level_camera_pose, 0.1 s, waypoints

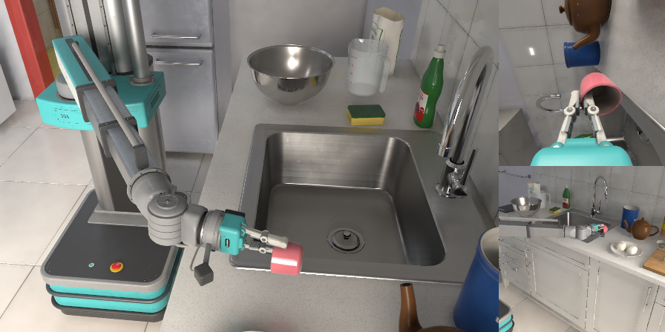R 46 523 520, 96 7 -26, -7 100 2, 4. Camera 1537, 0 57 82, 100 1 0
R511631380596507474493600502004

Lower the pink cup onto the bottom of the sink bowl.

R512631380596507474494600502000
